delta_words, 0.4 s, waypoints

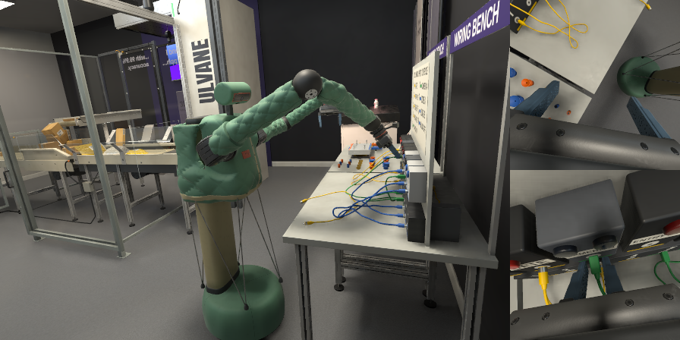R 687 349 1424, 53 81 -24, -41 0 -91, 24. L 458 210 1833, -5 91 -42, -99 0 11, 110. Base. Camera 1374, -2 24 97, 100 10 0

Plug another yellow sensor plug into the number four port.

R left 37 up 36 near 5 ccw 3 L left 28 down 16 near 49 cw 10 close 59 B500500499
